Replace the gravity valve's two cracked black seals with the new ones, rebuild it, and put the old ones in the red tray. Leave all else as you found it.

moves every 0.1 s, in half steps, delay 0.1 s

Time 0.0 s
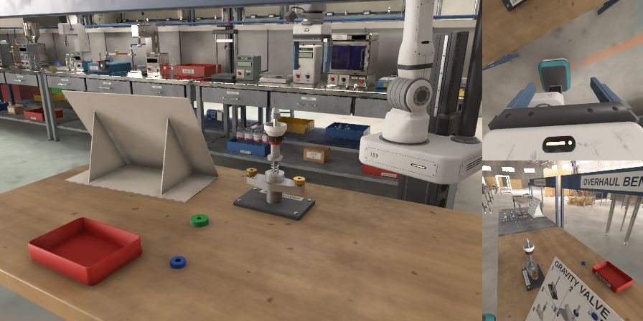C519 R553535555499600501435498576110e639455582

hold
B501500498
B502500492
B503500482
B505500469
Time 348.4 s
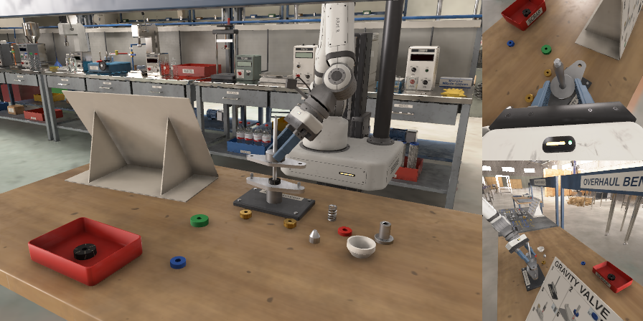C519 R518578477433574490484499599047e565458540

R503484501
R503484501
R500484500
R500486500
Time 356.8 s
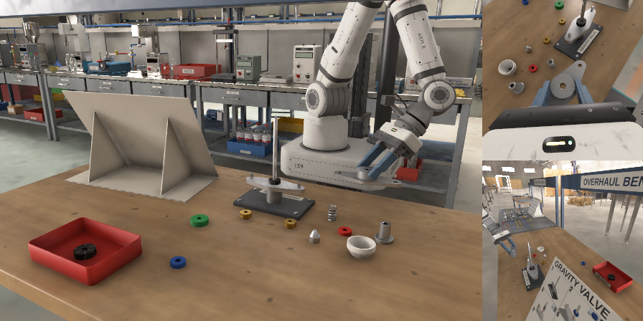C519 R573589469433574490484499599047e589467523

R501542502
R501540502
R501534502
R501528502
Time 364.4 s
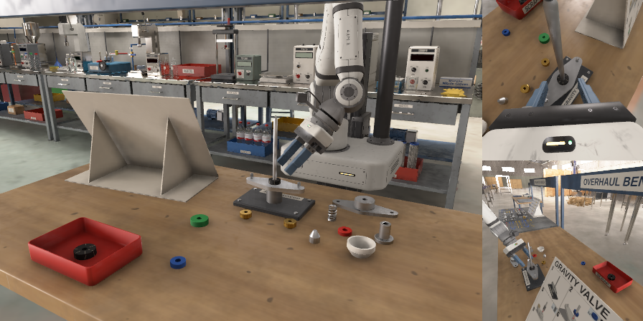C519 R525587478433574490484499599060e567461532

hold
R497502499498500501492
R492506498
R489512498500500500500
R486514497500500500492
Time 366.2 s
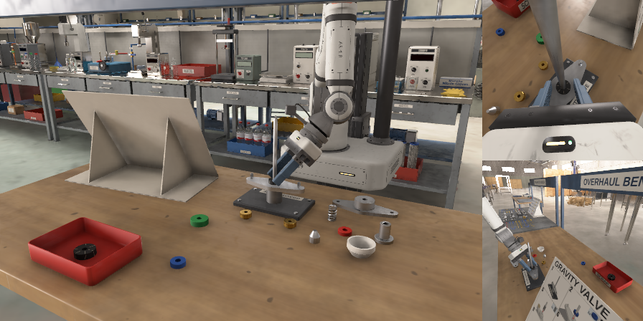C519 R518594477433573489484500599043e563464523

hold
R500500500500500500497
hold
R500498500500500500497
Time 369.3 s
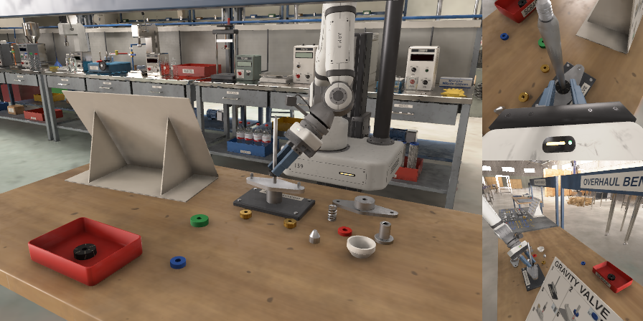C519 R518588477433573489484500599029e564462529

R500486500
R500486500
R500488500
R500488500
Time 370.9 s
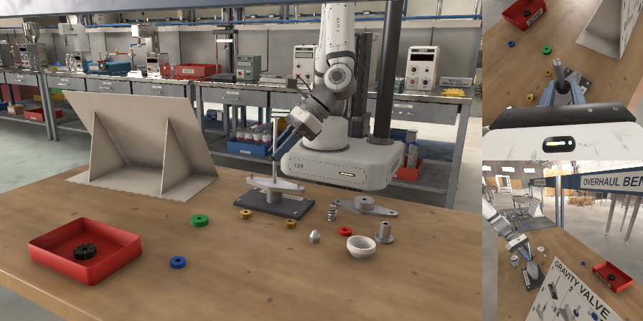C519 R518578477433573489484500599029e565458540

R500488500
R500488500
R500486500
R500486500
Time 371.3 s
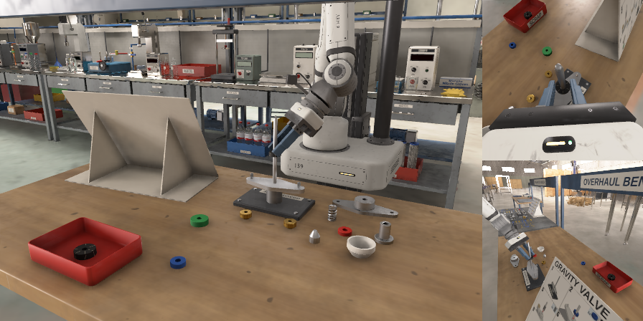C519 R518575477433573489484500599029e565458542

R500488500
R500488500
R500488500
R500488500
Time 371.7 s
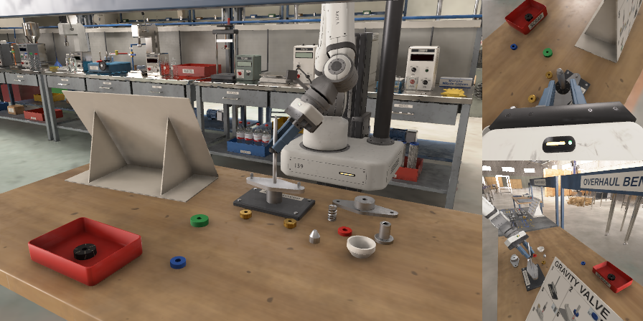C519 R518573477433573490484499599029e566457545

R500488500
R500486500
R500486500
R500488500
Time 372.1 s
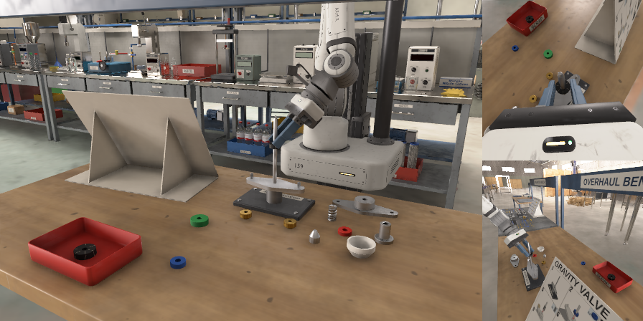C519 R518570477433573490484500599029e566457547

R500488500
R500488500
R500488500
R500488500
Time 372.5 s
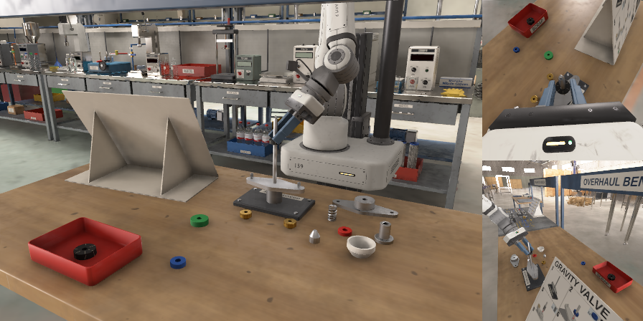C519 R519568477433573490484499599029e566456549

R500488500
R500486500
R500486500
R500488500
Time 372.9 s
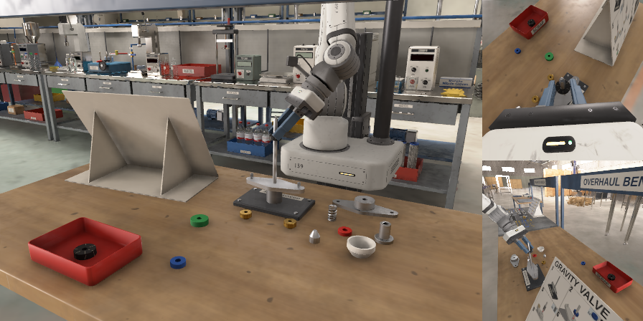C519 R519565477433573489484500599029e567456551

R500488500
R500488500
R500486500
R502486499
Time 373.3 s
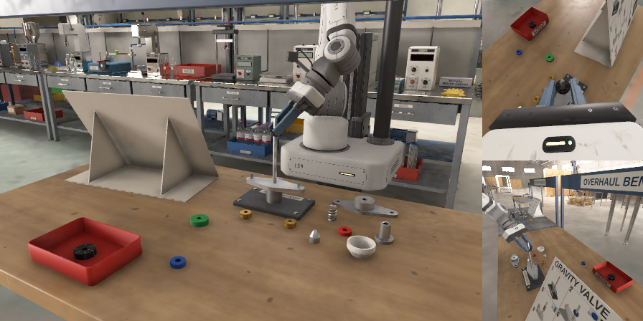C519 R519563477433573490484500599029e567456553

R500488500
R500488500
R500488500
R500486500
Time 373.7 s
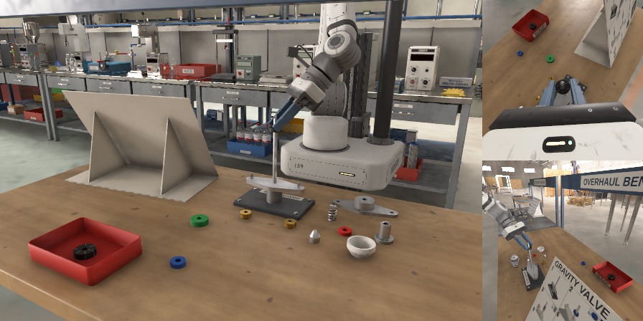C519 R519560477433573490484499599029e567456555

R500486500
R500488500
R500488500
R500488500
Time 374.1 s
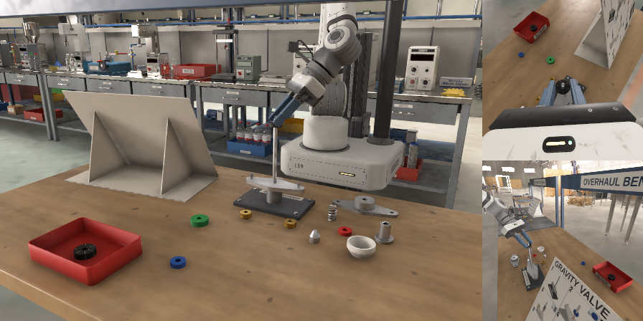C519 R519557477433573489484500599029e567455557

R500488500
R500488500
R500486500
R500486500
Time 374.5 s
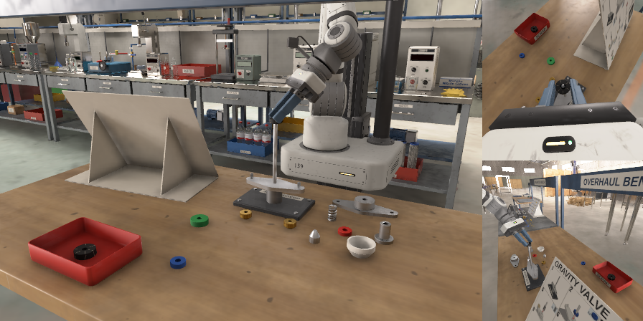C519 R519555477433573489484499599029e568455559

R500488500
R500488500
R500488500
R500488500
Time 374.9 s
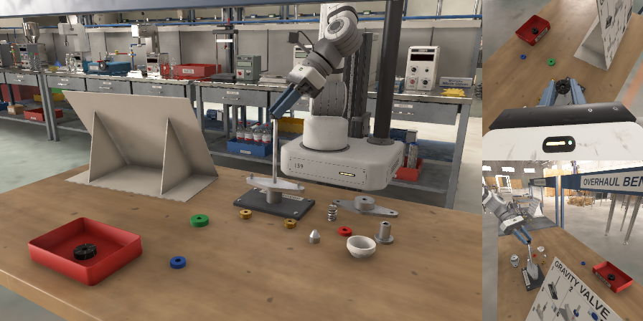C519 R519552477433573489484500599029e568455561

R500488500
R500488500
R500490500
R500494500
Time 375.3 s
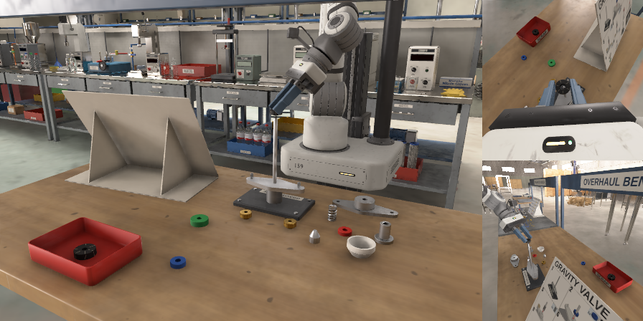C519 R519550477433573489484499599029e568455563

hold
hold
R490498490
R479496476501498497500
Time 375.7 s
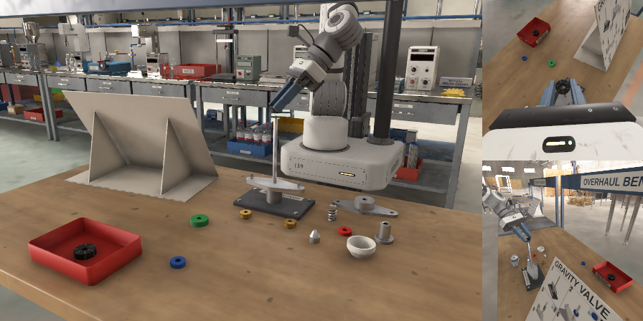C519 R519549477433573489484500599029e568455563

R464494459501494494500
R455490449503492493500
R445492441502492492500
R438498436502490492500
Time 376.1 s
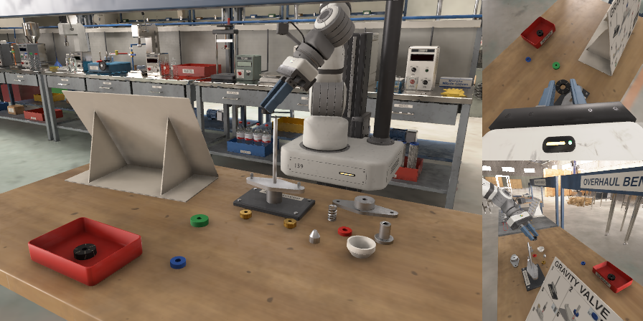C519 R512548470436576488481499598029e567455557

R432506437501488494500
R432516440501486494500
R431528446501484494500
R429536450502484496500
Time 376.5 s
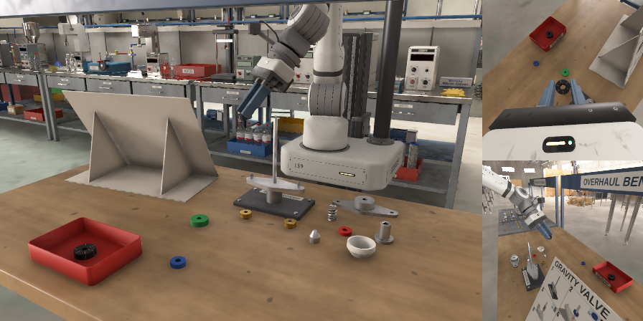C519 R499549457441579484473499596029e561457545

R429540454502482496500
R432544457501482497500
R432546457501482497500
R433546456501482497500
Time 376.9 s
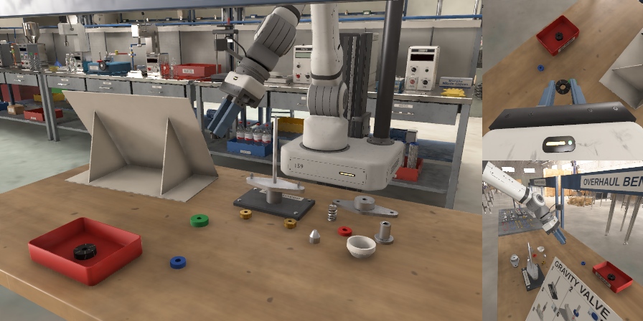C519 R484557446446582479461498592029e552462533

R432546455502482496500
R432544457503482498500
R430544458502482499500
R432544457501482497500
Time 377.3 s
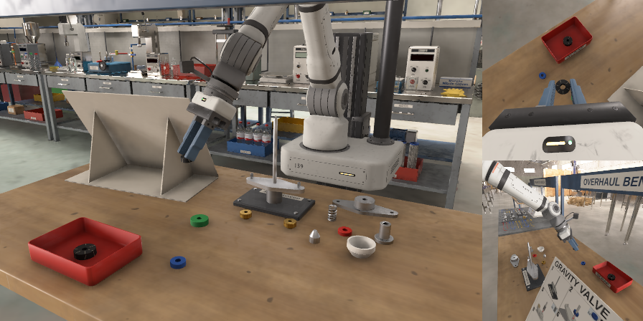C519 R470567437451583474450498587029e541469521

R432546457502484496500
R430546456502484496500
R432546457501482497500
R433546459501482497500
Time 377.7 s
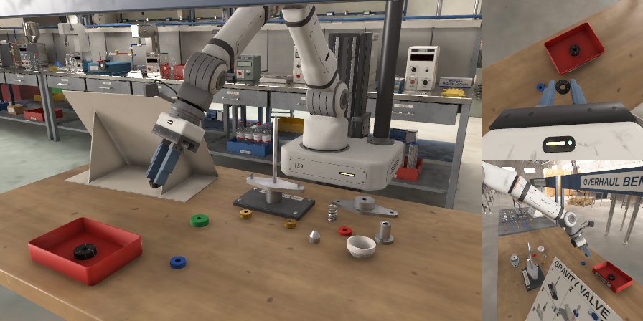C519 R456577428457585470440498580029e529480512

R437546461501484497500
R442546462501486497500
R450546469501488497500
R460544474502490499500
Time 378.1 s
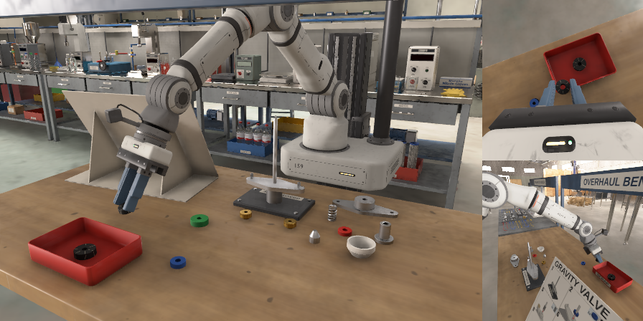C519 R442587419463586466431499572029e517494505

R471544479500492500500
R479542483
R486542490
R493540493
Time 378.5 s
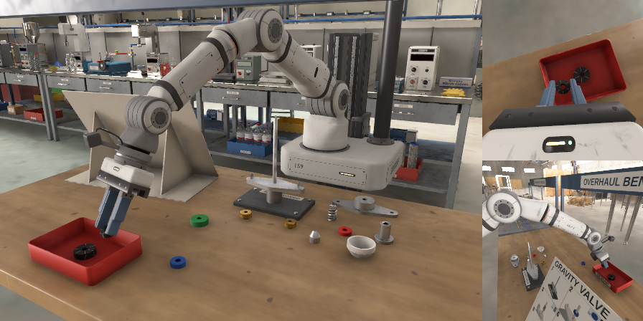C519 R436595415466587464427499568029e511505500

R495536493
R494530495
R495526496
R497518499
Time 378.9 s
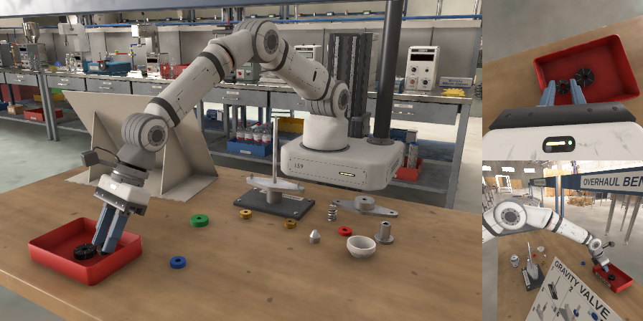C519 R434604413466587464427499568029e509511498

R500510500
hold
hold
hold
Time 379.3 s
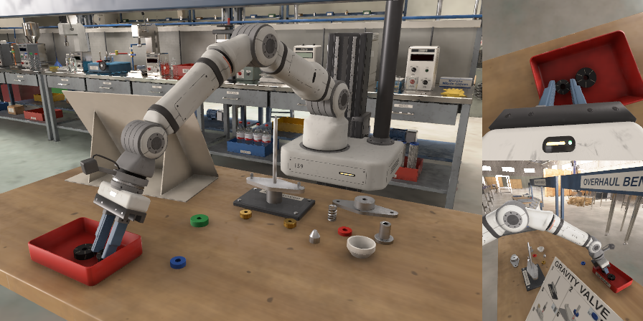C519 R433606413466587464427499568029e508512497

hold
R500502500
R500504500
R500504500
R500504500
R500504500
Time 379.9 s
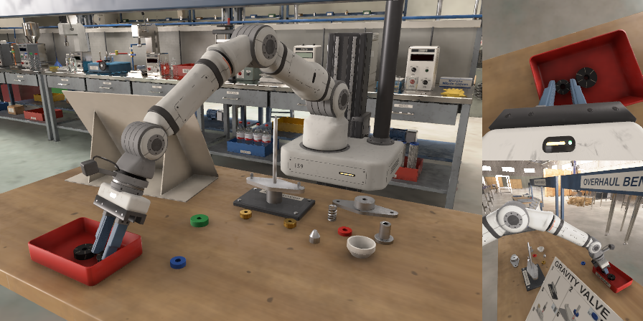C519 R433607413466587464427499568029e508513497

R500506500
R500500500
hold
hold
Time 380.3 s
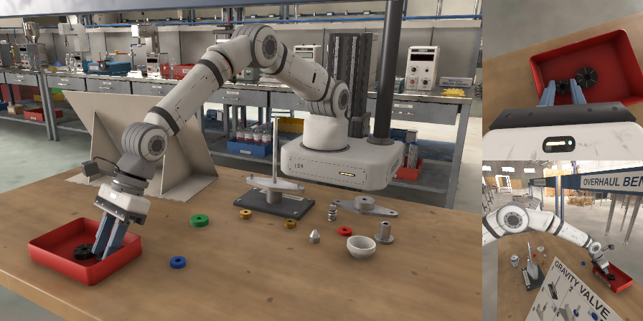C519 R433608412466587464427499568029e508513497

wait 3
R501498502500500500506
hold
hold
R500500500
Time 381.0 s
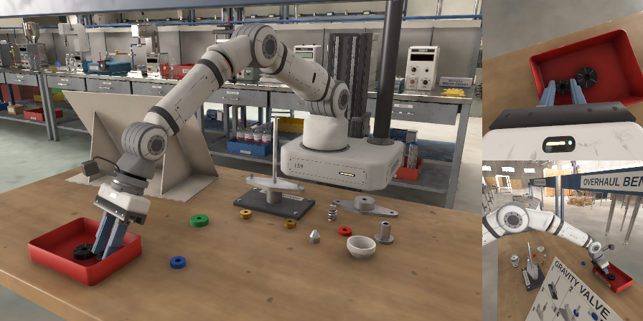C519 R434607413466587464427499568029e508513497

hold
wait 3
R501490502
R502480503
R505466504
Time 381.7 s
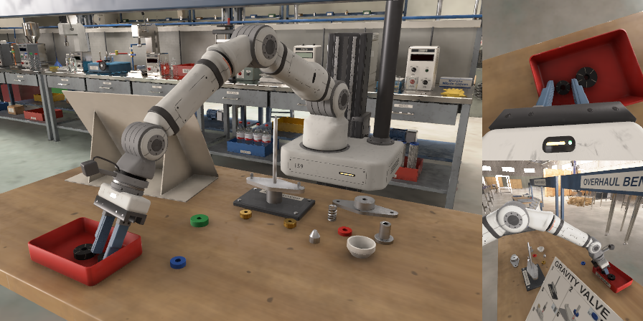C519 R434607413466587464427499568035e508513497

R507458507
R512450506
R519448506500504500500
R534456503500510500500
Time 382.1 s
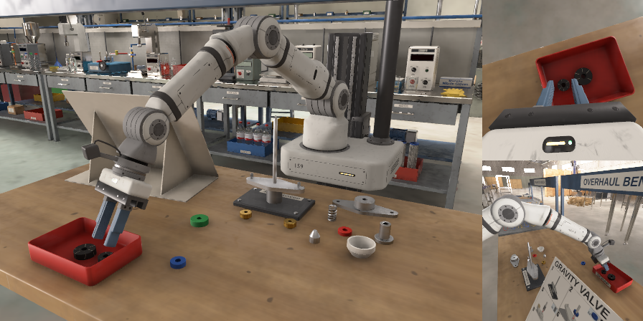C519 R435600414465587464427499568035e510507499

R549468498500516500500
R559480493500520500500
R563488493502524499500
R566492493502524499500
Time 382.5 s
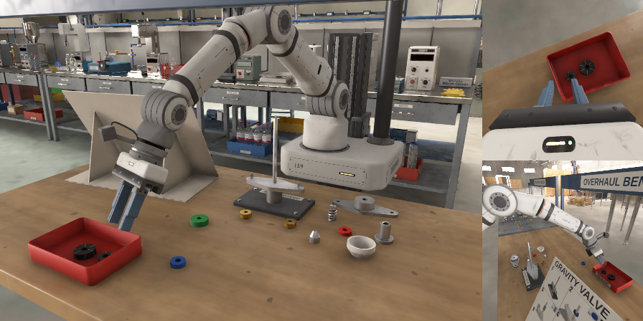C519 R444592414462587468434499575035e517499500

R568492492500524500500
R566492493500524500500
R564494494500524500500
R559494493500522500500
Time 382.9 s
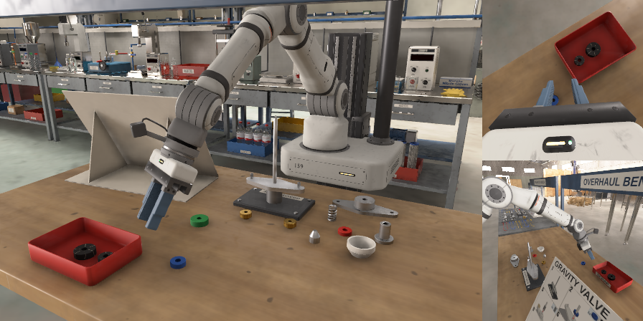C519 R458590412457587475448499586035e526494498

R555494496500520500500
R543494495500516500500
R529496497500512500500
R516498499
